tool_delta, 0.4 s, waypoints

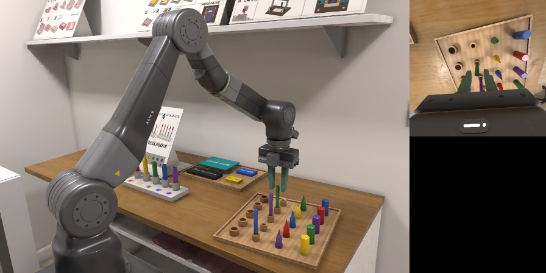R 204 428 941, 0 100 0, 78 0 -62, 28. Base. Camera 529, -1 27 96, 100 4 0

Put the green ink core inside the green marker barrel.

R502500501500500500490 B500500500
